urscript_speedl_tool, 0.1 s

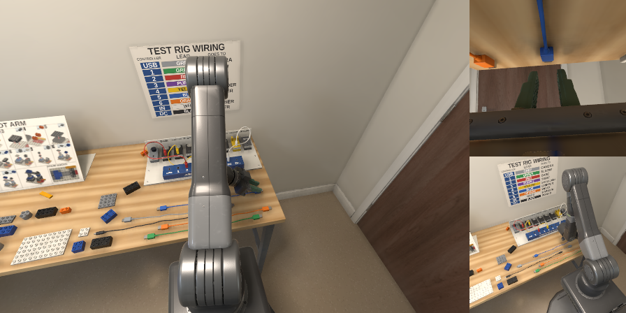R 97 713 548, 77 61 16, -21 0 98, 25. Base. Head -12 44. Camera 755, 0 70 72, 100 0 0

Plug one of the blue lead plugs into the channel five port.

speedl(in_tool([0.047, -0.001, 0.036, 0.00, 0.00, 0.00]), a=5)
rq_move(197)
set_base([0.000, 0.000, 0.00])
set_head([0.00, 0.00])
